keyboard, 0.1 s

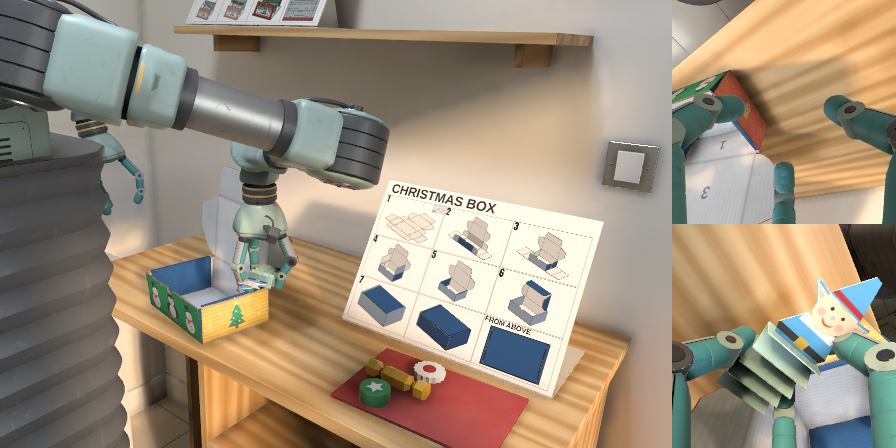R -123 419 953, 0 100 -1, -99 0 15, 41, tips 0 -31 146, 24 14 146, -24 14 146. L -461 349 1184, 24 97 -3, -73 20 65, 66, tips 0 41 147, 36 -20 147, -35 -20 147. Base. Camera 540, 1 31 95, 100 -3 0

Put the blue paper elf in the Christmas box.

R> a16 f1 w17 x15
